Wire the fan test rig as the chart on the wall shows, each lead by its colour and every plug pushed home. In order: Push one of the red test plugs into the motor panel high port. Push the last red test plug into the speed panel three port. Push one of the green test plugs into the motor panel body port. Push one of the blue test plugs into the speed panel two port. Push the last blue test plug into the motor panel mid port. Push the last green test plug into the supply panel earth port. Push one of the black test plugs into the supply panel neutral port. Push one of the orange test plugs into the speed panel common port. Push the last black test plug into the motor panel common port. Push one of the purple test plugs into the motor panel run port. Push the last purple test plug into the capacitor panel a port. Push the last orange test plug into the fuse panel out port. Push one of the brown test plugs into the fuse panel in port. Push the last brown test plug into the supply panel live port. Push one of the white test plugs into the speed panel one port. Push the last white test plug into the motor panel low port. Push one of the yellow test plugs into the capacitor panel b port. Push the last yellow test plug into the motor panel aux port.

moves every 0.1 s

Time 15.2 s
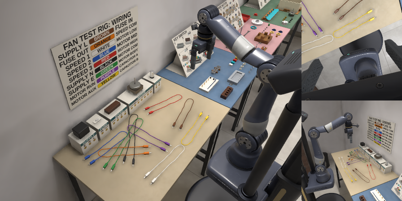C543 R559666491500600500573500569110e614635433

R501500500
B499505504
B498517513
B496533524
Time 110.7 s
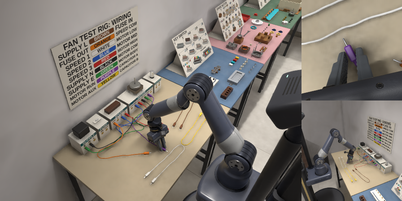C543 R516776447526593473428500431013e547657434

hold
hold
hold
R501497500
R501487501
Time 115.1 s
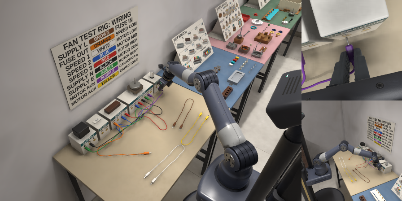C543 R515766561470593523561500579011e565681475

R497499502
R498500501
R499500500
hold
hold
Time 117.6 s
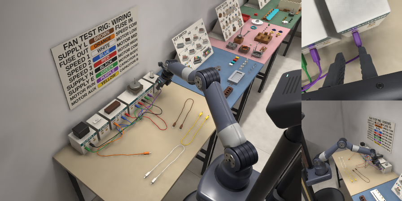C543 R513758554473593527571500570026e564674470

R492486444500530500500
R490495441499533500500
R491500439499535500500
R492500437500536500500
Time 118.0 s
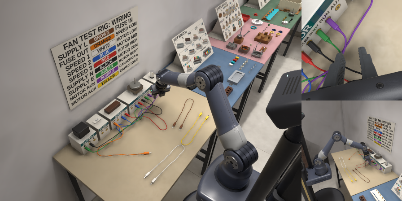C543 R509756528489593536596500528026e561659452

R492501438500536500500
R491502439499536500500
R491502440499536500500
R490500442499535500500
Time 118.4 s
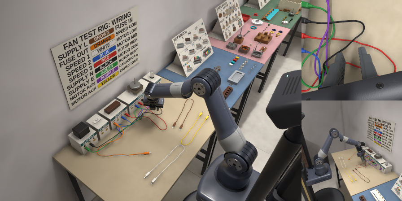C543 R505757502509592537597500475026e555654439

R489501440499535500500
R489502439499536500500
R490502436499537500500
R491501436499536500500
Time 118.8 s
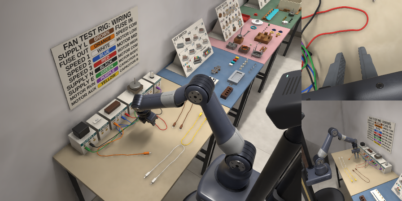C543 R500757475527593527571500429026e547654429

R490500436499535500500
R490501436499535500500
R490507439499534500500
R490513445499532501500
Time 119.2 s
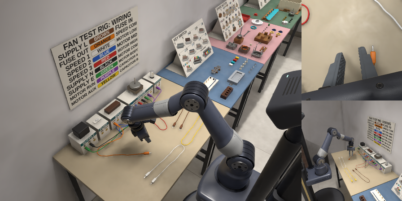C543 R496759448536592511528501404026e541656421

R493518463499523501500
R495520479499514500500
R497514491499506500500
hold
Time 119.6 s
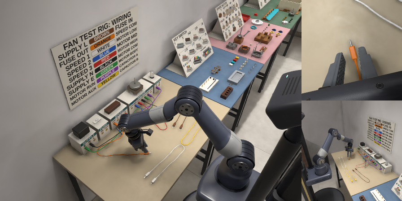C543 R494766440538592504510501401026e536660419

hold
hold
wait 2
R502499501
hold
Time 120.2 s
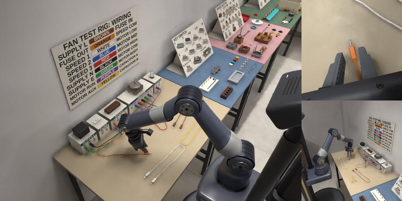C543 R494766440538593504510500401026e536660420

R501499501
hold
R501499500
R501501500
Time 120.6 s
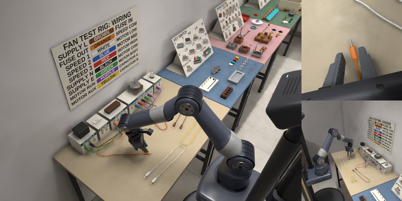C543 R494766440538593504510500401026e536660420

R500510500500501500500
R498519500
R498522500
R500520500
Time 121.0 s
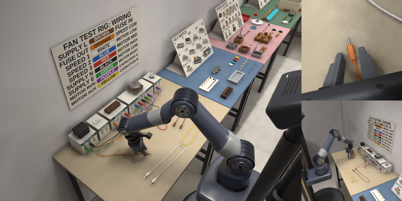C543 R493774440538592504509500400026e533664421

R501512500
hold
hold
R501499500500501501474
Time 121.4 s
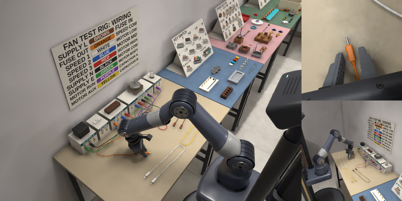C543 R493776440538593504509500400025e532665421

hold
hold
hold
R501497501
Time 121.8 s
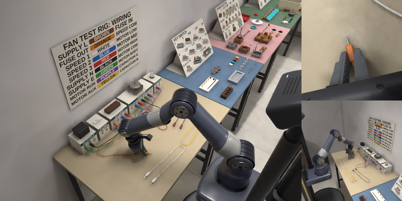C543 R493776440537593503508500400011e532665421

R500487501
R498475502
R495470504
R493473506
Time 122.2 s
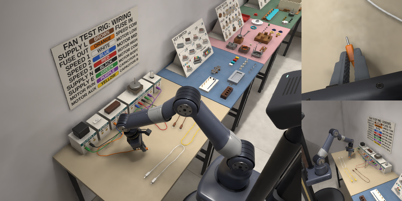C543 R491766441537593503508500400011e535662421

R495484504
R499494502
hold
hold
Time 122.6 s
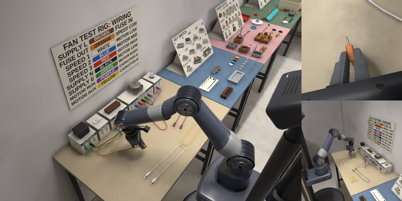C543 R490763442537593503508500400011e536661421

R494497504500489500500
R487494510500477500500
R481491514500466500500
R477490517500457500500
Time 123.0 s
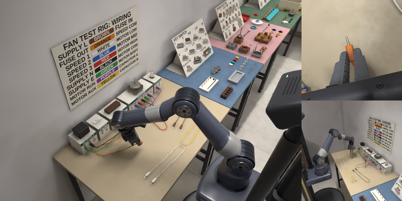C543 R483760447533593517546500411011e534662419

R474490518500453500500
R473490518500451500500
R473492517500451500500
R471494516500450501500
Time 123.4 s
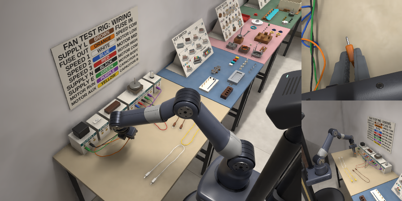C543 R471757454514593535594499466011e534661417

R470497516500450501500
R471500515500452501500
R471504514500452501500
R471507513500451501500
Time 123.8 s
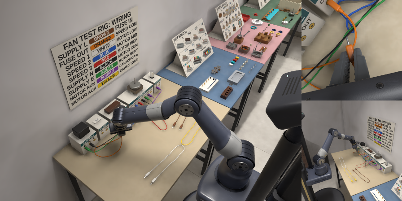C543 R457758461486593535593500538011e536661419

R473511513500452501500
R477513512500459501500
R481514512500473501500
R484514512500487500500
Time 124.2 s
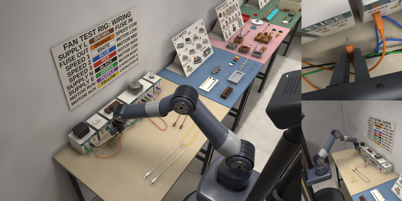C543 R447764466470593524562500578011e533665426

R491508507
R498502503
R501499500500500501500
hold
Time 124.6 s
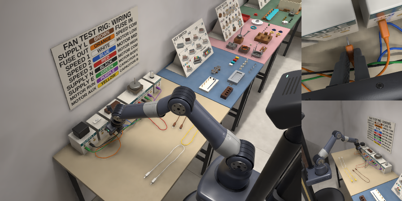C543 R445766467470592523561500579011e531668428

R502499500
R501499501
R499500502
R497500502
R497500503
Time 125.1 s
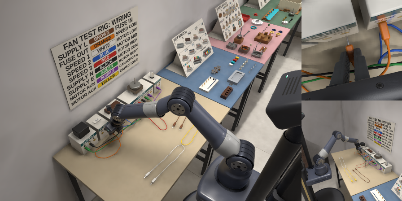C543 R445766468470593523561500579011e531669428

R496499504
R495499505
R495500505
R493500506
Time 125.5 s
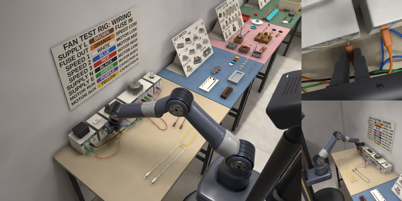C543 R442766470470593523561500579011e529671429

R492500507
R494500506
hold
R500500501
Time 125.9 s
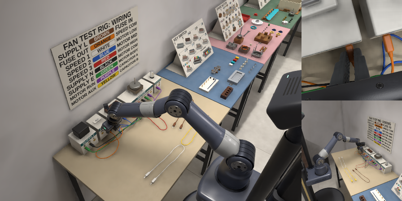C543 R441766471470593523561500579011e528673430

R502500499
R503500498
hold
hold
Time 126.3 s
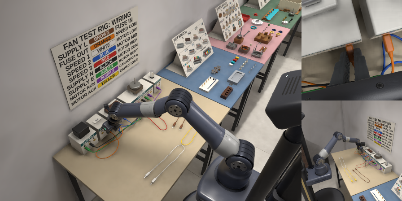C543 R441766471469592523561500579011e529672430

R503500499500500499515
hold
R501499499500500500500
R501499500
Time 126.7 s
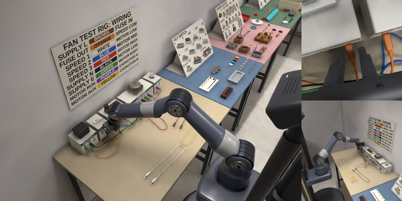C543 R441766470470592523561500579026e529672429

R502498500
R507488499
R515478498500498500500
R531473501500488500500
